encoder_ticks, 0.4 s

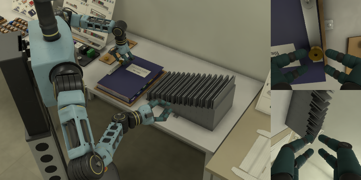R joints -10 64 -44 133 -60 -45 62, 442 -181 170, 96 23 -14, -5 65 76, 9, tips 19 -13 131, 19 13 131, -19 13 131, -19 -13 131. L joints 4 66 -24 113 60 -83 -32, 377 347 47, 0 -1 -100, -46 89 0, 32, tips 19 24 109, 19 -24 109, -19 -24 109, -19 24 109. Torso joints 750. Base. Camera 105 -1153 1211, 16 72 -67, 96 -27 -7
1940,2771,1549,3556,1362,1536,2756,9,19,-13,131,19,13,131,-19,13,131,-19,-13,131,2099,2794,1773,3333,2732,1103,1689,32,19,24,109,19,-24,109,-19,-24,109,-19,24,109,750,0,0,2048

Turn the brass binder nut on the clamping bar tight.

1940,2772,1550,3557,1364,1535,2755,9,19,-12,131,19,12,131,-19,13,131,-19,-12,131,1973,2755,1915,3360,2697,1064,2364,32,19,24,109,19,-24,109,-19,-24,109,-19,24,109,750,0,0,2048
